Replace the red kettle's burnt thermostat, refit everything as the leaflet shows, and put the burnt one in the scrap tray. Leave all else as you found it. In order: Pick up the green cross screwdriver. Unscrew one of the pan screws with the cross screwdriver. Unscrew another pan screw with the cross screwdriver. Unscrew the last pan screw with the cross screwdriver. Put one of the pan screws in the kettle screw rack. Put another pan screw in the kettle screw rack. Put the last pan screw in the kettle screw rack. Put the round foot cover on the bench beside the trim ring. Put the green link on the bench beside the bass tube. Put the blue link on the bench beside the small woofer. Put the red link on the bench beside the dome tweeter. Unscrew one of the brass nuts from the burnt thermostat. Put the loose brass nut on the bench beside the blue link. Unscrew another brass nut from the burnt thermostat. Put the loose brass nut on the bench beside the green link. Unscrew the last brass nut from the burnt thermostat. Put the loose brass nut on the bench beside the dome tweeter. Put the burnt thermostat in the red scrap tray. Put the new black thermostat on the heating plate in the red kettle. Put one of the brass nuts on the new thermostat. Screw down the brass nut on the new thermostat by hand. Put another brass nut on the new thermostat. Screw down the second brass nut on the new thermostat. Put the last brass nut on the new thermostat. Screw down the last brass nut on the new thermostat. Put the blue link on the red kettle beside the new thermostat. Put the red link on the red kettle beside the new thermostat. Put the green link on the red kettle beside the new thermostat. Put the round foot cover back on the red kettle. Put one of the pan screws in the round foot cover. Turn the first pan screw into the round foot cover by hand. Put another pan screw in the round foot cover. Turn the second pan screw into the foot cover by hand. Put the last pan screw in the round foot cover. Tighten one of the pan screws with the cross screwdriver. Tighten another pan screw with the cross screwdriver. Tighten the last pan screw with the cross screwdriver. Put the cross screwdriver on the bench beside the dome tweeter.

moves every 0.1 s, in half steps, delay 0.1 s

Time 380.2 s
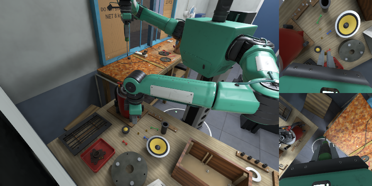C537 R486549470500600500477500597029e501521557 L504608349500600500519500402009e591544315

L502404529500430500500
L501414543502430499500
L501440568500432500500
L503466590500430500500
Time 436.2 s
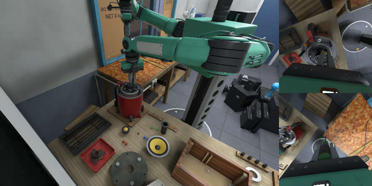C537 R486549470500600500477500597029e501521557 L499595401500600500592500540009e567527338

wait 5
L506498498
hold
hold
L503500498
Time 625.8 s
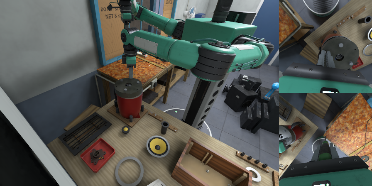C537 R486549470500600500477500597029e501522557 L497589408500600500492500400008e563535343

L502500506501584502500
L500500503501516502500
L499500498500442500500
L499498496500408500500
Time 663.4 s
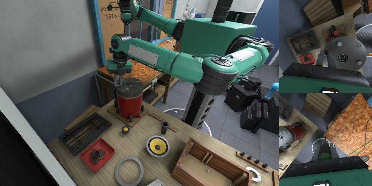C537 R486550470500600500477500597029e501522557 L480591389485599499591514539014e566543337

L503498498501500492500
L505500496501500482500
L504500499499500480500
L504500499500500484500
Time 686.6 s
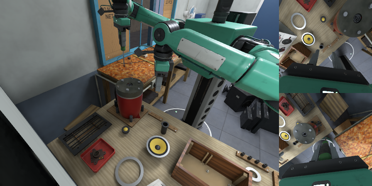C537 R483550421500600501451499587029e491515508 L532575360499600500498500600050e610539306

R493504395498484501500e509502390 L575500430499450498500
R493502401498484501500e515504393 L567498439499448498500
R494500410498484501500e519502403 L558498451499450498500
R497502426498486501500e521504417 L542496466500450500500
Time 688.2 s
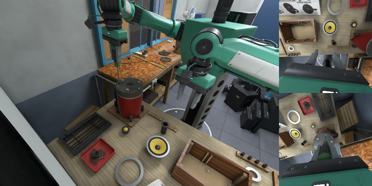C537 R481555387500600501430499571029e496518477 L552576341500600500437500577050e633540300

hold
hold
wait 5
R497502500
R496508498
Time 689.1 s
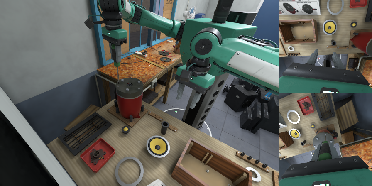C537 R481555387500600501430499571029e496518477 L552576341500600500437500577050e633540300

R497508500
R501504502
R502504503
R504506505
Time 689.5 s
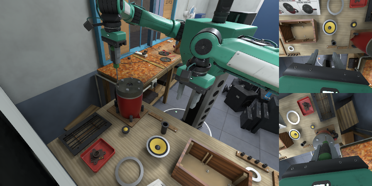C537 R480557386500600501430499571029e495519477 L552576341500600500437500577050e633540300

R502506506
R502508506
R501510504
R501512504
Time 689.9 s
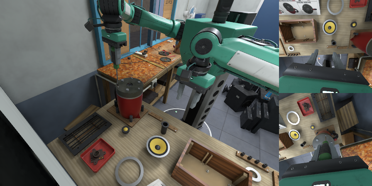C537 R480558387499600500430499571029e495519478 L552576341500600500437500577050e633540300

hold
hold
R501514504500542497500e500502497
R501514504500586497500e502498499
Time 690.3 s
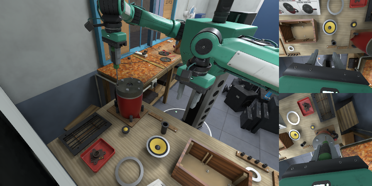C537 R480558387499600500439500579029e495519478 L552576341500600500437500577050e633540300

R501514504502602499500e502498496
R501512504502604499500e502498499
R502512506502604499500e501498502
R502512506500604500500e500500500
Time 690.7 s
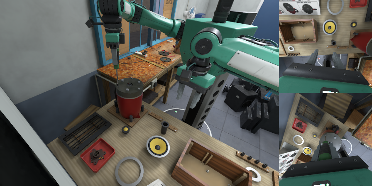C537 R480558387499600500512500599029e496516478 L552576341500600500437500577050e633540300

R502512506500604497500e502498499
R502512506500604497500e503494500
R502510506502604499500e503494498
R504510505502604499500e503494498
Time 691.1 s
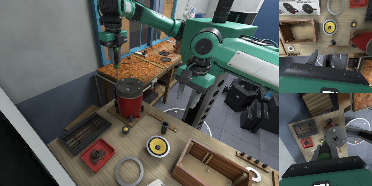C537 R480558388499600500579501561029e496514479 L552576341500600500437500577050e633540300

R502510503502604499500e505494496
R504510502500604500500e505494496
R505510503500604500500e505492496
R505510503499604498500e505490496
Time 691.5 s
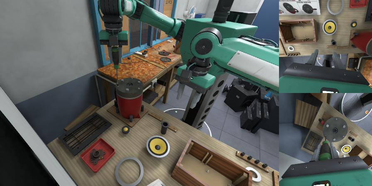C537 R481558388499600500599501488029e498510479 L552576341500600500437500577050e633540300

R504510502500604497500e506492495
R504510502500604497500e507492492
R503510500500604497500e507492492
R504510499500604500500e507492492
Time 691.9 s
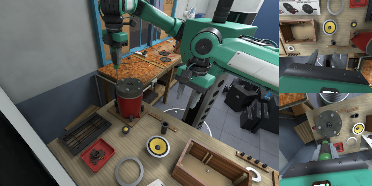C537 R481558388499600500562501421029e499507479 L552576341500600500437500577050e633540300

R504510499500604500500e508490491
R503510500499604498500e508490491
R503510500499606498500e508490491
R503510500499604498500e508490491
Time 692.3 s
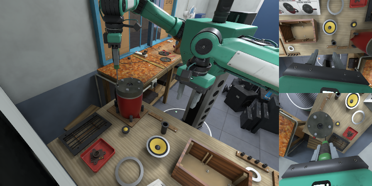C537 R482558387499600501487500401029e502503478 L552576341500600500437500577050e633540300

R501510502499604498500e508490491
R501510502499596498500e508490491
R501510502499560498500e504498492
R502510503500522497500e499506493
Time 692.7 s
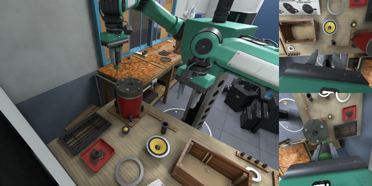C537 R481558387499600500430499428029e504499477 L552576341500600500437500577050e633540300

hold
hold
R501504504
R501498504
R501494504
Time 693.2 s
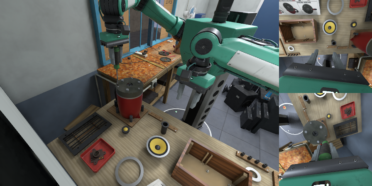C537 R481558387500600500429500429029e504499477 L552576341500600500437500577050e633540300

R502492503500494500500
R504492505500458500500
R504494505500418500500e490518497
R502498506500400500500
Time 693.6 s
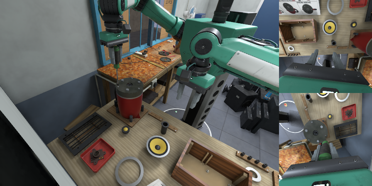C537 R482557387500600500447500415029e503501478 L552575341500600500437500577050e633540300

R502498506500396500500e489522499
R502498506500396500500
R501498507500398500500e489522499
R499500506502398499500
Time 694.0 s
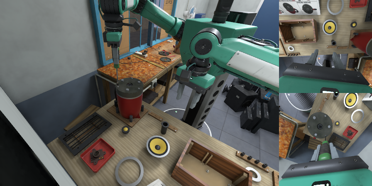C537 R482557387500600500522500402029e500505479 L552576341500600500437500577050e633540300

R499498506502398499500e492522496
R499500506500398500500
R501498504500398500500e493518498
R498500504500396500500
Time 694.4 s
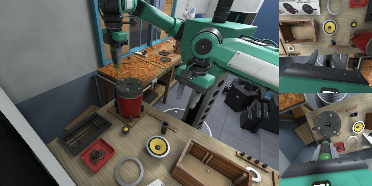C537 R481557388500600500584500446029e498509480 L552576341500600500437500577050e633540300

R497498502500396500500e495518494
R498498501500396500500
R500498503500398500500e495518491
R500500503500398500500
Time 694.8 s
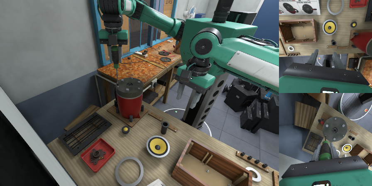C537 R481558388500600501598500522029e497513479 L552576341500600500437500577050e633540300

R498498501500396500500e497518493
R498498501500398500500
R500498500500396500500e498514491
R501500502500398500500
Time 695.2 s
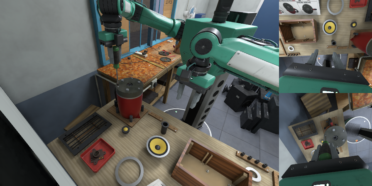C537 R480558387500600500554500584029e496516478 L552576341500600500437500577050e633540300

R501498502500398500500e499512493
R501498502500396500500
R503496500500396500500e500512490
R503498500499398498500
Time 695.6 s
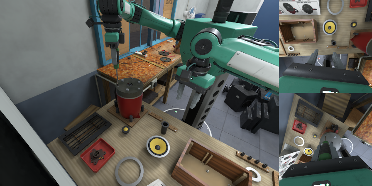C537 R480558387500600501478499598029e495518478 L552576341500600500437500577050e633540300

R503498500499406498500e499512493
R502502503500440500500
R502506503
R502508503
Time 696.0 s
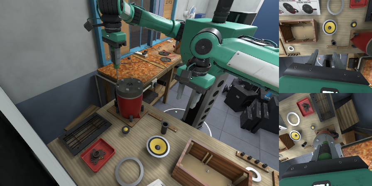C537 R480558387499600500430499571029e495520477 L552576341500600500437500577050e633540300

R502508503
hold
R501508504500500497500
hold
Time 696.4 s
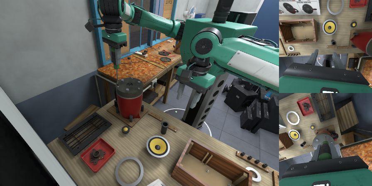C537 R480558387499600500430499571029e495520478 L552576341500600500437500577050e633540300

hold
R501508504500544497500
R501508504499588498500e500498497
R501508504500602500500e503492498
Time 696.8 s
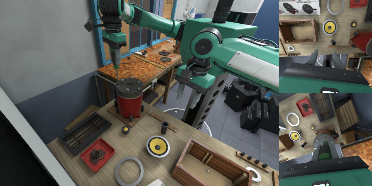C537 R480558387499600500447500585029e495519478 L552576341500600500437500577050e633540300

R501508504502604499500e503494498
R501508504500606497500e502496499
R502508506499604498500e500496500
R502508506500604500500e502496499
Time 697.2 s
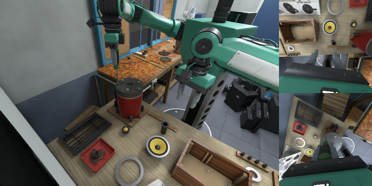C537 R480558387499600500522500597029e496516479 L552576341500600500437500577050e633540300

R502508506499604498500e502494499
R502508503500606500500e503494498
R502508503500606500500e503494498
R502508503499606498500e503494498
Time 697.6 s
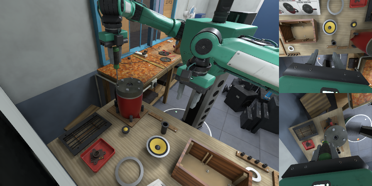C537 R480558388499600500585501553029e496514479 L552575341500600500437500577050e633540300

R504508505499604498500e503492498
R505508503500604500500e504492499
R505508503500606500500e505490496
R504508502499604498500e505492496
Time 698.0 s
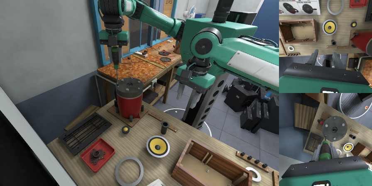C537 R481558388499600500598501478029e498510480 L552576341500600500437500577050e633540300

R504508502499606498500e505492493
R503508500500606497500e508490491
R503508500500606497500e508490491
R504508499500606500500e508490491
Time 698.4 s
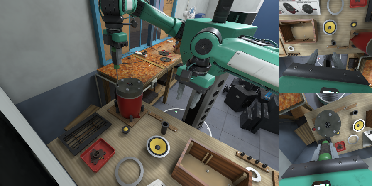C537 R481558387500600500553500415029e500506479 L552576341500600500437500577050e633540300

R504508499500604500500e508490491
R502508499499606498500e508490491
R500508500499606498500e508490491
R500508500499606498500e509488493
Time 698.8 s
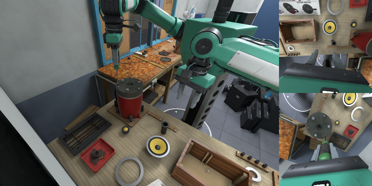C537 R481558387499600501478501402029e502503478 L552575341500600500437500577050e633540300

R501508502499598498500e511486491
R501502502500560500500e507494492
R502496503500522500500
R501494504
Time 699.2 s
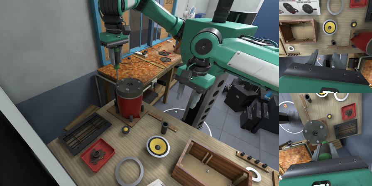C537 R481558386499600501430500429029e504500477 L552576341500600500437500577050e633540300

R501492504499496498500
R502492503499458498500
R504496505500418500500e490520497
R502498506500400500500
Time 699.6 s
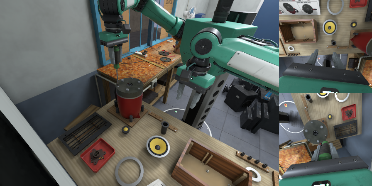C537 R481557386500600500447500415029e502502478 L552575341500600500437500577050e633540300

R501498507500398500500e489522499
R501498507500396500500
R502498506500396500500e490520497
R502498506500398500500
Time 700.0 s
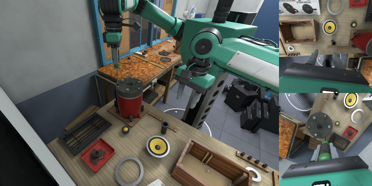C537 R481557387500600500522500402029e500506479 L552576341500600500437500577050e633540300

R502500506500398500500e492520496
R498500504500398500500
R498498504500396500500e492522493
R498498504502398499500
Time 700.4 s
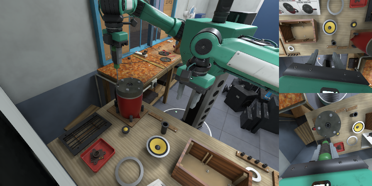C537 R481558388500600500584500446029e498510479 L552576341500600500437500577050e633540300

R498496504500398500500e495516494
R500498503500396500500
R498498501500396500500e498516494
R498500501500398500500
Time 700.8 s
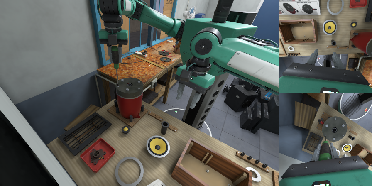C537 R481558388500600501598500522029e497513479 L552576341500600500437500577050e633540300

R498498501500396500500
R498498504500396500500e497516493
R498498501500398500500
R501498502500396500500e499512493
